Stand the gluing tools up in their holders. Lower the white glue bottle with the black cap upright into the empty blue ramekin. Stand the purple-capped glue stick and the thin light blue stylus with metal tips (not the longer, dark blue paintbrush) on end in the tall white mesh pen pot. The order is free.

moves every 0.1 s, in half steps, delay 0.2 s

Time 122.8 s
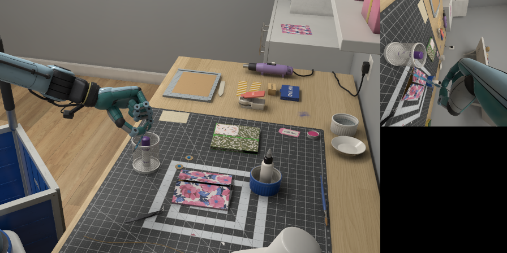C530 R473657509569557455559491580000t521545628i522565630m508553576r488549568l474549562e344575444

R506464546475510483500
R504470539479508488500
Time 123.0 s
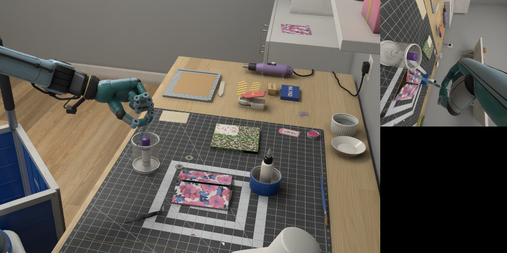C530 R474653513570550449562493578000t521545628i523565630m508553576r488550568l474549562e349574446

R503478528484506495500
hold
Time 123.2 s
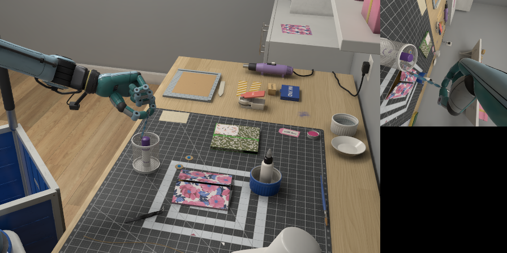C530 R474648518571541443564495576000t521545628i523565630m508553576r488550568l474549562e355573451

R502496507496502499500
hold
